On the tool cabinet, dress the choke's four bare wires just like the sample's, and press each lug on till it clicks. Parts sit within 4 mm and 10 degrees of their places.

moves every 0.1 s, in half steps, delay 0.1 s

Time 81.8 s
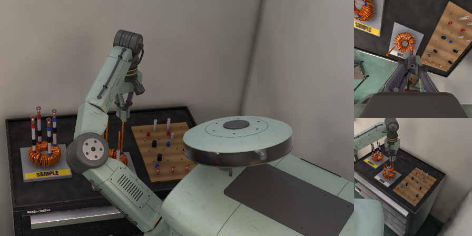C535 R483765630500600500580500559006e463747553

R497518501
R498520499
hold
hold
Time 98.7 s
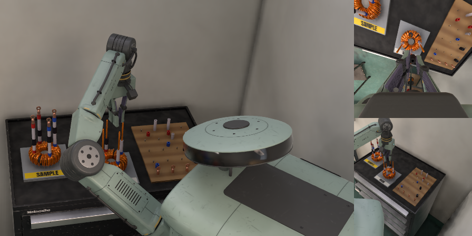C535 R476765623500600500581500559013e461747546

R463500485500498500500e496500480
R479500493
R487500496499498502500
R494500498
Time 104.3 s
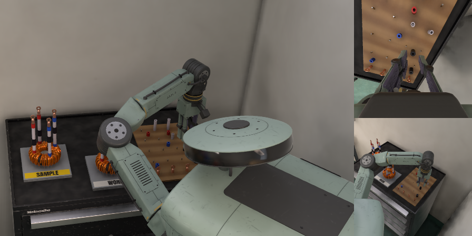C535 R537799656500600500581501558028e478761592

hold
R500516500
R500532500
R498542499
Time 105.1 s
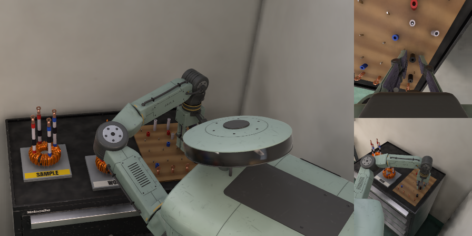C535 R537809656500600500581500558028e476765592

hold
hold
R500500500500500500472
hold
hold
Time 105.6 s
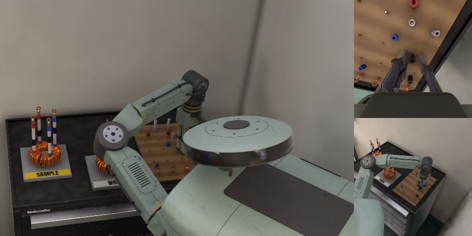C535 R537809656500600500581500558028e476765592

hold
hold
hold
hold
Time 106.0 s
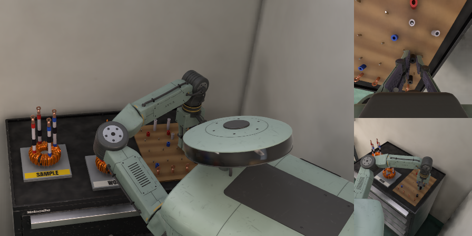C535 R537809656500600500581500558014e476765592

hold
hold
hold
R494476498
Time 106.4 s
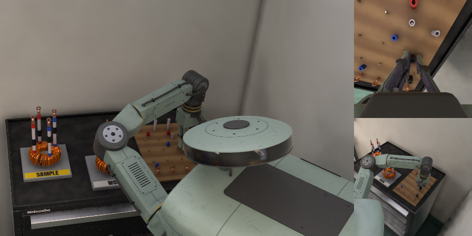C535 R537809656500600500581500558013e476765592

R487450494
R471432480
R451426469
R435428460e469470448
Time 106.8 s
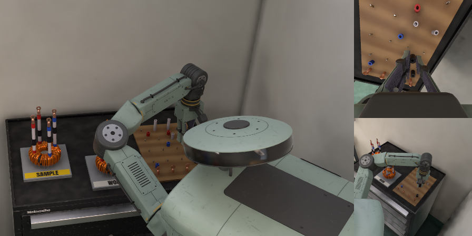C535 R535803655500600500581500558013e475762590

R430436456e466474442
R430440456e468480443
R427440454e470482444
R427440453
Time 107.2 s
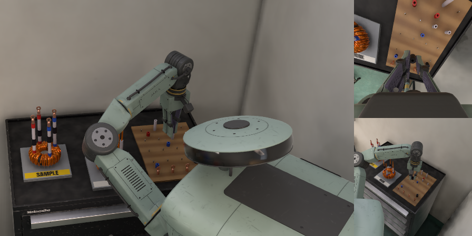C535 R520786645500600501581500558013e468757578

R430442451
R430444451e480486445
R427446453498498499500e486472434
R422452449e491462419
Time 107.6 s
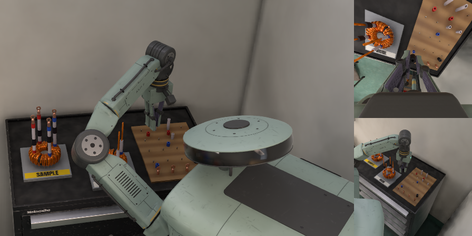C535 R505774635500600501581500558013e463754566

R418460448e495462414
R425478452499500502500e493478426
R434494459e489492439
R449502468e489500456
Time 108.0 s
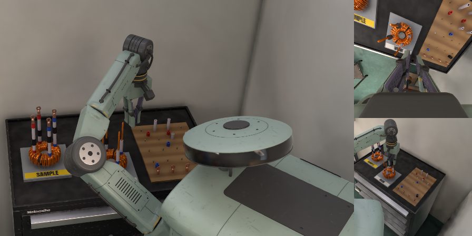C535 R489765623500600500581500559013e461747549

R469502479e494500473
R483500488e499500485
R491500495e499500491
hold
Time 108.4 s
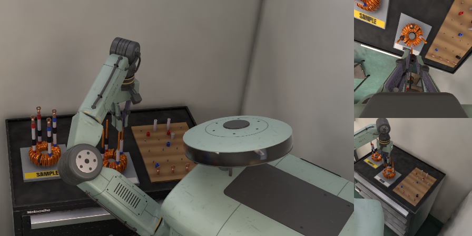C535 R481765618500600500581500559013e460747542

R498500499
hold
R500500500
R500502500
R502506501
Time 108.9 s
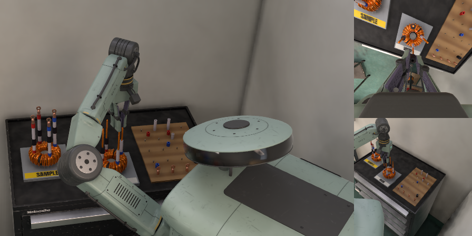C535 R480765618500600500581500559013e460747541

R503512499
R501516498
R499516497
R500510500
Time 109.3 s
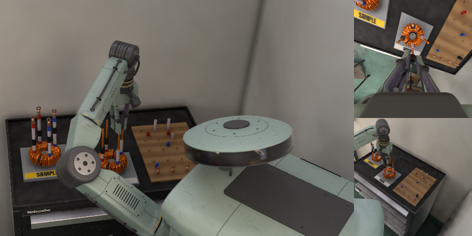C535 R480768618500600500581500559013e459748541

hold
hold
hold
R500516500
R501532498
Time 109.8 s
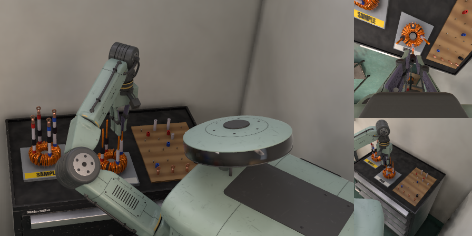C535 R480769618500600500581500559013e459749540

R501542498
R499546497e487518487
R499548497e487518487
R499544497e489518490
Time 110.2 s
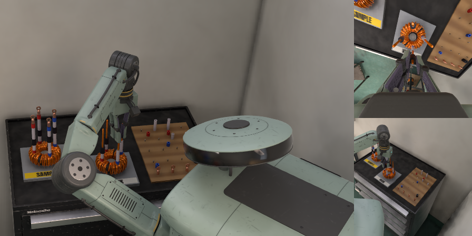C535 R481777618500600500581500559013e456753539

R500532500
R500522500500500500515
R500510500
hold
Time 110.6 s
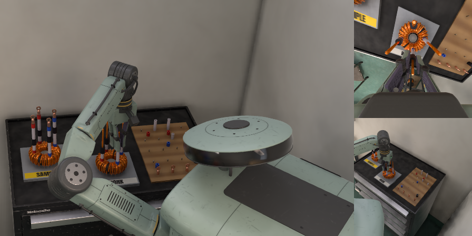C535 R480785617500600500581500559014e454756537

hold
hold
hold
R500476500
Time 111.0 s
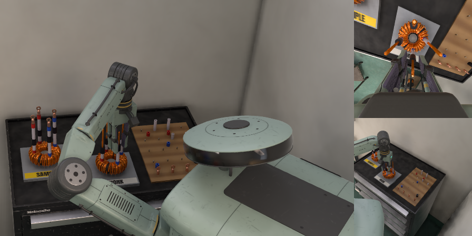C535 R480785617500600500581500559028e454756537

R500448500
R500420500
R504412499e529458514
R537432485e527460503
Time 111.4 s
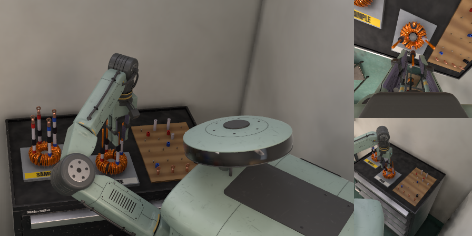C535 R480775617500600500581500559028e456752539

R570470473e520472492
R590510488e505496516
R592534514e499512548
R589548536e502514564
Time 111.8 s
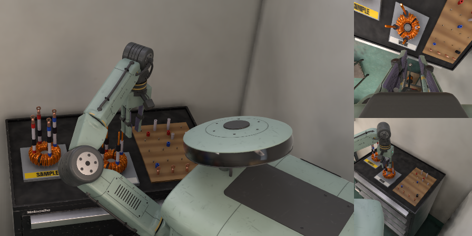C535 R493767614499600500581500559028e460746540

R585552541e504524577
R583550540e508522577
R585552543e518514573
R583550540e518524580
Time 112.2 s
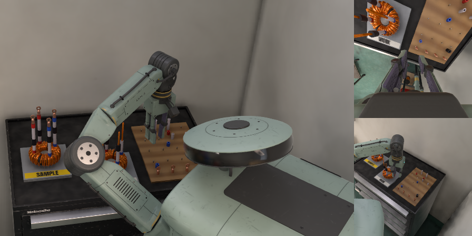C535 R509776621499600500581501559028e461750556

R586550539e521526581
R583550540e532512570
R583548542e537518573
R576542538e534534575
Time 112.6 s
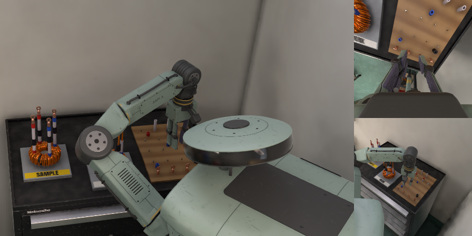C535 R529788632499600499581501559028e467753573

R569542534501502498500
R549532525
R533518515
R518510508
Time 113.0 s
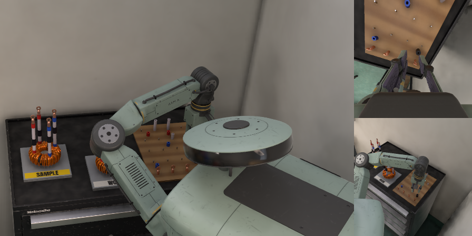C535 R543797639499600499581501558028e474758586

R509508505
R503504503
hold
hold
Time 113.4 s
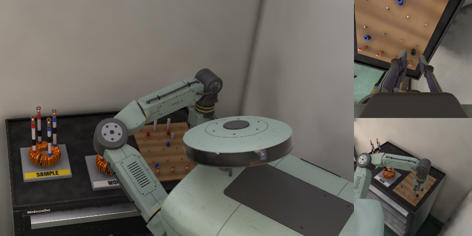C535 R546798640500600500581500558028e476759588

R500516500
R500532500
R500542500
R500540500
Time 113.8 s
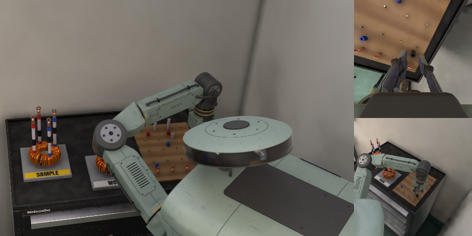C535 R546803641500600500581500558028e475761588

R500534500
R500522500
R500510500
R500504500
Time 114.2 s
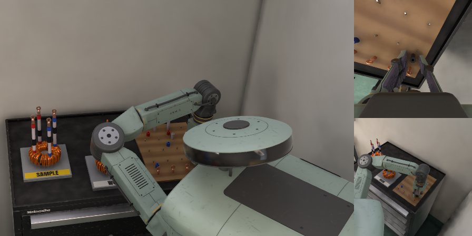C535 R546809640500600500581500558028e473764589

hold
R500500500500500500472
hold
hold
hold
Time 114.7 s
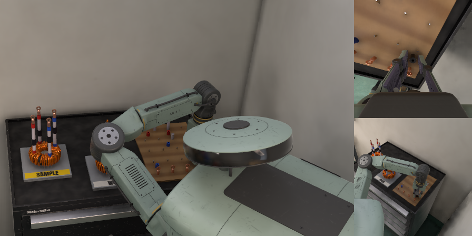C535 R546809641500600500581500558021e473764589

hold
hold
hold
hold
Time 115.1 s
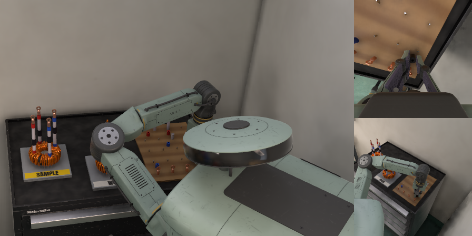C535 R546809641500600500581500558014e473764589

hold
hold
R496476499e503482492
R490450499
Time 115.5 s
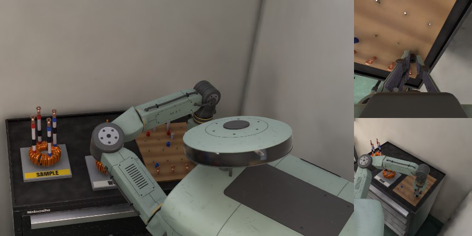C535 R546809641500600500581500558013e473764589

R470430494
R449422494
R435420491500500500500
R430424489
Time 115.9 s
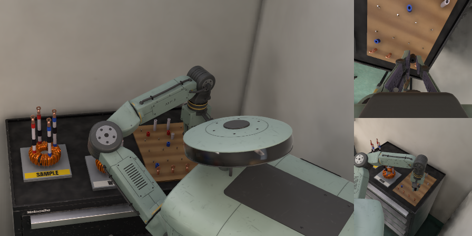C535 R538794639500600500581500558013e472759585

R428426489e482478458
R428432489e485478461
R425430490e489480465
R423432489e491478463
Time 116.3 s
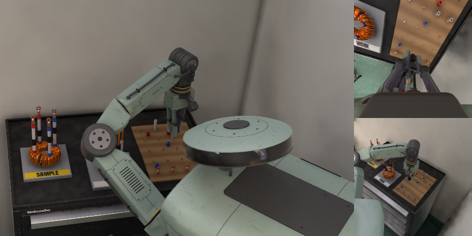C535 R523778637500600500581499558013e468755576

R417440489e493466451
R414450486e495458439
R408470486e491470438
R403484487e487482443
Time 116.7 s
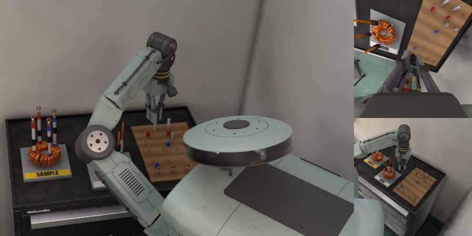C535 R505766633500600500581500558013e466749566

R409498489500502500500e484494454
R423504491e484502465
R443504494e489502475
R464502494e494500485
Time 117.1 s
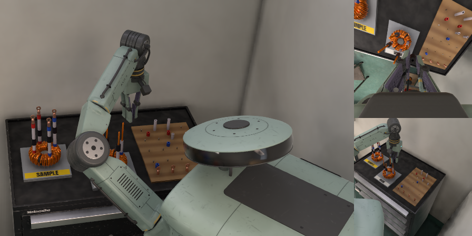C535 R486765631501600500582499558013e463747555

R480502497e498500493
R487502500
R496500501
hold
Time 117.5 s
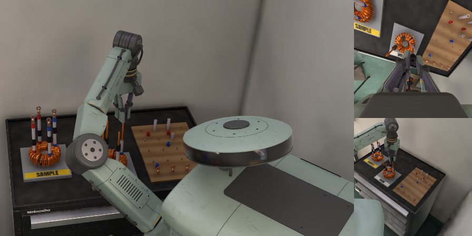C535 R482766630500600500582500558013e463747553

hold
R503506499
R503512499
R503516499
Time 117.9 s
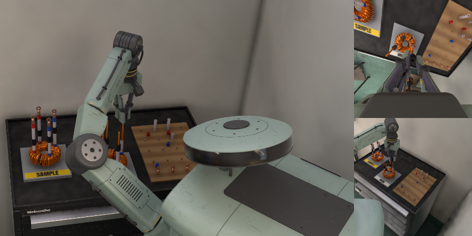C535 R483766630500600500582500558013e462747553

R502516501
R502512501
hold
hold
